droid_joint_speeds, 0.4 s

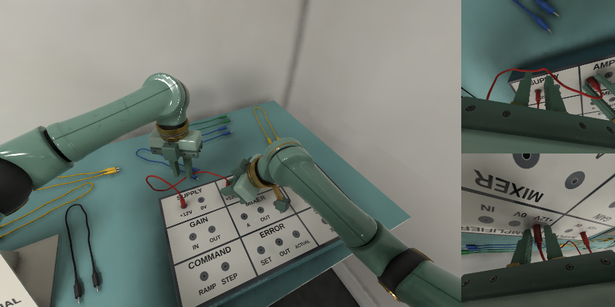R joints 41 21 -37 115 72 -100 26, 513 -42 77, 35 51 -79, -82 57 0, 21. L joints 89 16 -76 78 123 -125 -91, 550 73 112, -12 1 -99, -26 -97 2, 22. Torso joints 220. Base. Head -7 45. Camera 200 -10 525, 70 -9 -71, -12 -99 0

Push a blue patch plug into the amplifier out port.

[0.13, 0.21, 0.06, 0.30, 0.36, -0.24, 0.31, 0.81, 0.43, 0.00, -0.08, -0.08, 0.49, -0.15, 0.36, 0.80, 0.000, 0.000, 0.000, 0.000, 0.00, 0.00]
